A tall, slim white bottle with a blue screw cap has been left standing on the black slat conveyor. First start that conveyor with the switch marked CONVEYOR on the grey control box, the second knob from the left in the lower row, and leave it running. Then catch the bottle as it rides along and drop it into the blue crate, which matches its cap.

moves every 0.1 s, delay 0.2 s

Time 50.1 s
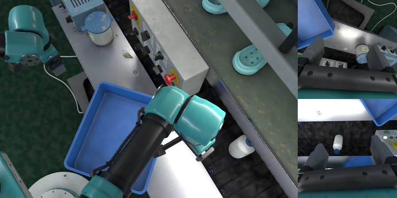C570 R527684288500600500438500578094 L419699359500600500438500578094

hold
L501501500500501499500
L503502501500502497495
L505505502501504494500
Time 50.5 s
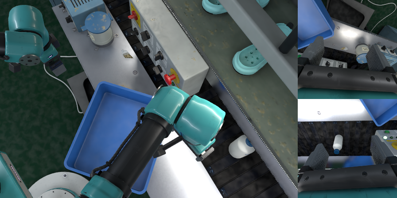C570 R527684288500600500438500578094 L419699359500600500438500578094

L508507503501507491496
L513509504502511487500
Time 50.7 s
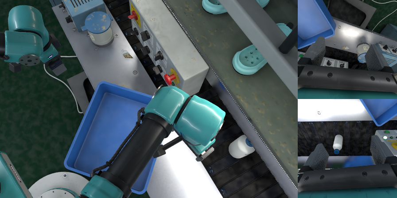C570 R527684288500600500438500578094 L419700359503600500439502579089

L517511505504514483494
L520514506506516480500
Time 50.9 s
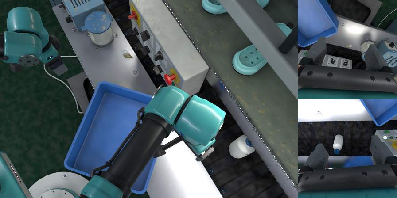C570 R527684288500600500438500578094 L423702360514599501447507585085

L523516508508517478494
L524518509511517478500
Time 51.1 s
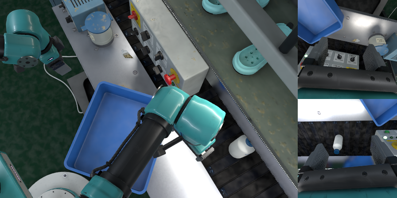C570 R527684288500600500438500578094 L427705361528596502459510591079

L524517510514516478495
L522515509514514481500
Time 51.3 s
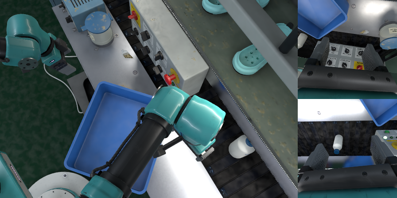C570 R527684288500600500438500578094 L432709363544590505473508596073

L518512507513510485500
L516511506512508487500
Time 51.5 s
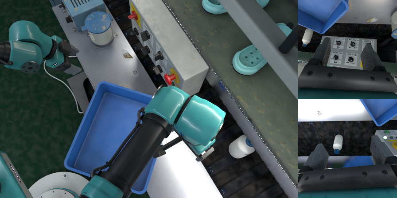C570 R527684288500600500438500578094 L437712365558581508484501599068

L516511506513507488495
L519514509517507487500
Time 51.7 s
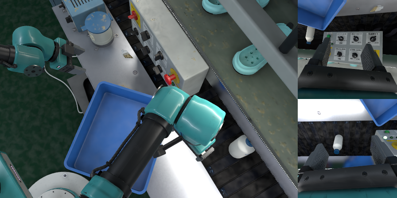C570 R527684288500600500438500578094 L440714366564576511489495599068

L523516511521507485497
L527519512524506485500
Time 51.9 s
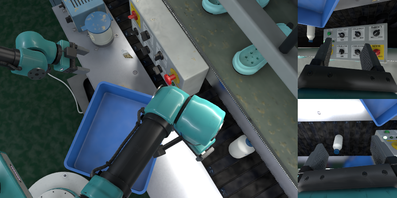C570 R527684288500600500438500578094 L444717368571569515493486599063

L530520514526504486500
L533521516527501487500
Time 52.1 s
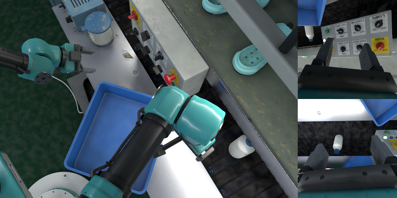C570 R526684288500600500438500578094 L449720370579557521496470595060

L536522517527498487500
L538521518522496488500
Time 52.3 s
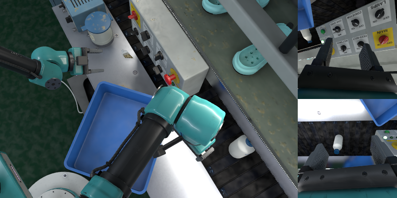C570 R526684288500600500438500578094 L456725374585543529494452587060

L539519518517494490503
L534514515510494492500
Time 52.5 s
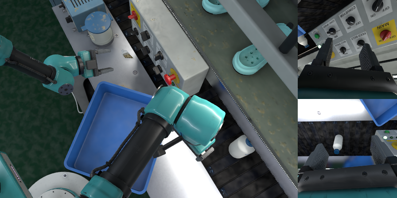C570 R526684288500600500438500578094 L464730377588529538487437576060

L528510512505496494500
L519506508501498496495
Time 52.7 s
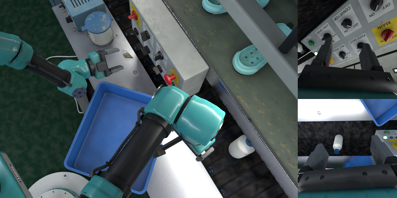C570 R527684288500600500438500578094 L472733381588518545480430568063

L512504504500498497500
L505502502
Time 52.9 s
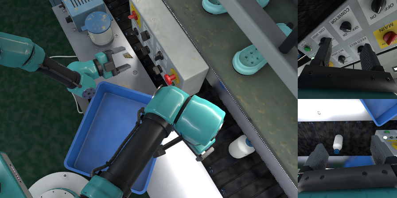C570 R527684288500600500438500578094 L478735384587513547475429566063

hold
hold
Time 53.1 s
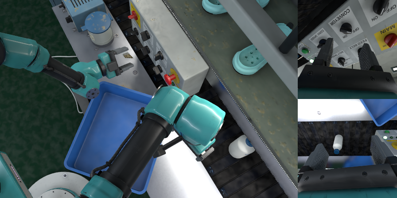C570 R527684288500600500438500578094 L480736384587512548473430566058

hold
hold
hold
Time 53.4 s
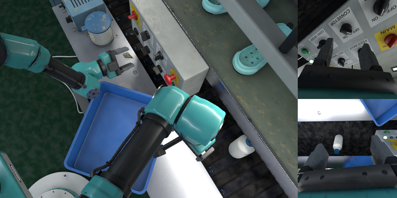C570 R527684288500600500438500578094 L480736385587512548473430566058

L504501502
L508502504500500500503
L514504507
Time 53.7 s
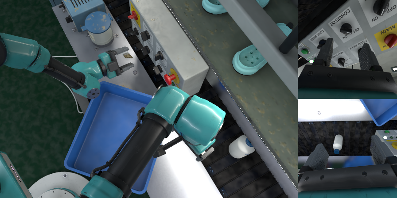C570 R527684288500600500438500578094 L480736385587512548473430566058

L519506510500501500493
L521507511
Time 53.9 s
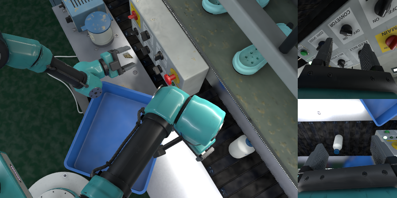C570 R526684288500600500438500578094 L483737386587512548473430566061

L521506511500500500491
L519505510
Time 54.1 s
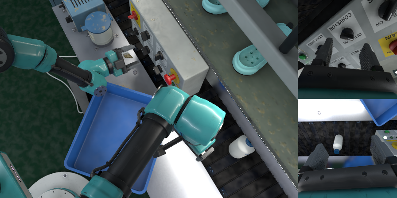C570 R527684288500600500438500578094 L487738388587512548474430566056

L515503508
L509501506
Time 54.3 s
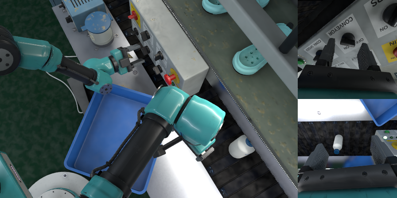C570 R527684288500600500438500578094 L492739391587512548474430566051

L506500503
hold
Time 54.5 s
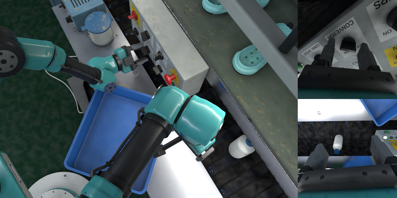C570 R527684288500600500438500578094 L494740392587512548474430566051

L501501500500500500503
L500500501500500500460
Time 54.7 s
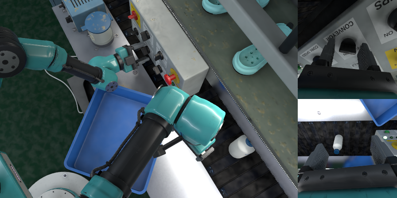C570 R527684288500600500438500578094 L495740393587512548473430566051

L500500501500500500460
L500500500500500500460
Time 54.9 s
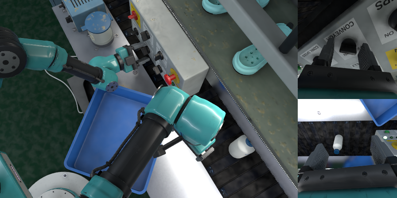C570 R527684288500600500438500578094 L495740393587512548474430566054

L500500500500500500460
L500501499499500500465
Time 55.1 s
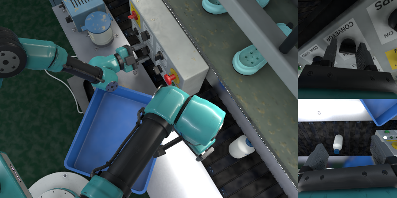C570 R527684288500600500438500578094 L495740393587512548473430566035

hold
L500501499502501501500
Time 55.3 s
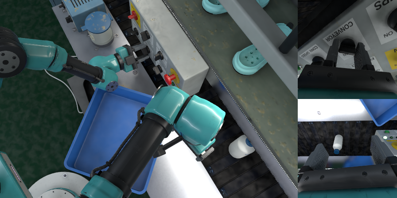C570 R527684288500600500438500578094 L495740393587512548473430566035

L500501499510502506500
L500501499519503511500
